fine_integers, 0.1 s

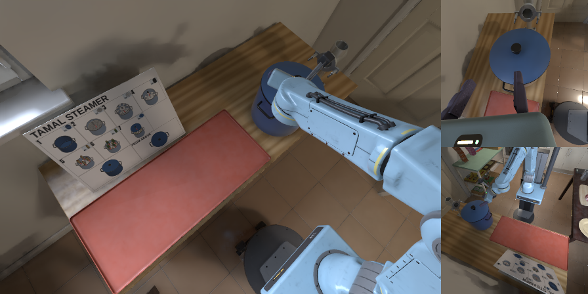R 580 -218 1183, 28 -77 -57, -94 -35 0, 72. Base. Camera 457 237 1655, 23 -30 -93, -65 -76 8
57993,-21814,118291,19627,-13656,10277,7156,0,0,0

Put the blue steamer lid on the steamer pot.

done
